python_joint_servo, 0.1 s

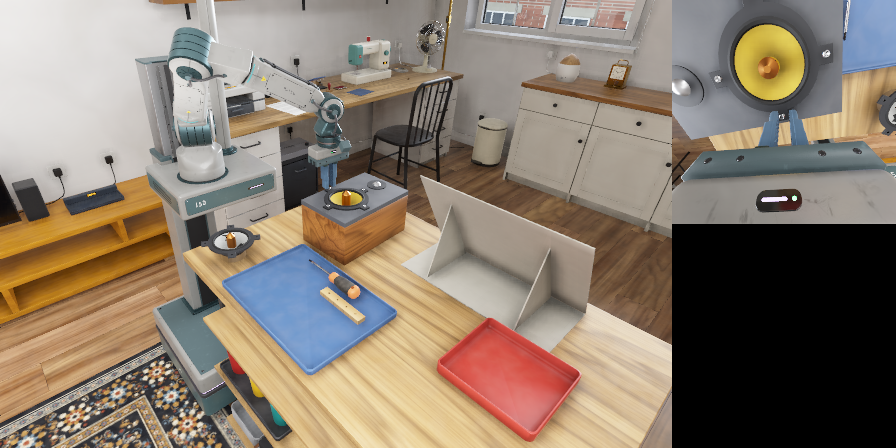R joints 24 47 73 114 -51 61 -104, 455 238 170, 0 0 -100, -6 -100 0, 15. Torso joints 554. Base. Camera 1314 -454 718, -65 54 -53, 64 77 0
arm.servo_j([0.421, 0.813, 1.281, 1.984, -0.897, 1.067, -1.809])
arm.gripper.move(0.015)
torso.move(0.554)
base.move(0.000, 0.000, 0.000)

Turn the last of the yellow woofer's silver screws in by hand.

arm.servo_j([0.431, 0.872, 1.333, 1.990, -0.961, 1.114, -2.084])
